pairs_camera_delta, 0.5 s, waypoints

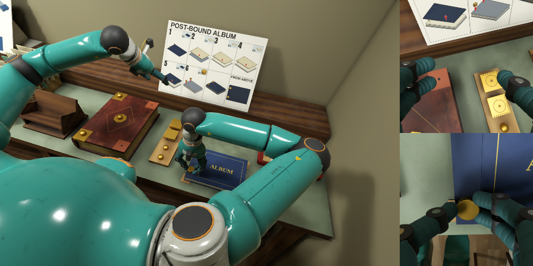R -32 125 753, -6 69 72, 97 23 -13, 15, tips 0 -17 145, 12 15 146, -12 16 147. L -159 -203 778, 28 19 94, 83 45 -34, 66, tips 0 42 145, 12 -41 147, -12 -41 146. Base. Camera 676, 7 -69 -72

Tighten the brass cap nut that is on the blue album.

R: position x=+0 y=+1 z=-1 rotation rx=-4.4 ry=+43.7 rz=+45.7 grip=-15 thumb thumb_x=+0 thumb_y=+13 thumb_z=-5 index index_x=+0 index_y=-8 index_z=-3 middle middle_x=+0 middle_y=-12 middle_z=-5 | L: position x=+0 y=+0 z=+0 grip=+1 thumb thumb_x=+0 thumb_y=+0 thumb_z=+0 index index_x=+0 index_y=+0 index_z=+0 middle middle_x=+0 middle_y=+0 middle_z=+0 | base forward=+0 left=+0 turn_left=+0.0
